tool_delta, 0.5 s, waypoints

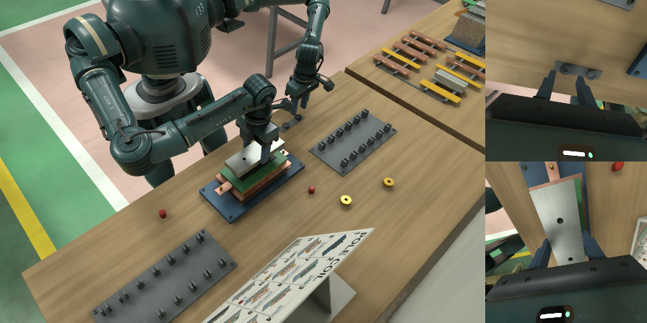R 43 736 634, 0 100 0, 66 0 -75, 58. L 196 817 896, -1 100 0, -74 -1 -67, 40. Base. Camera 868, 1 78 63, 100 -1 0

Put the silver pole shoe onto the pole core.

R501499501500500500490 L500500500
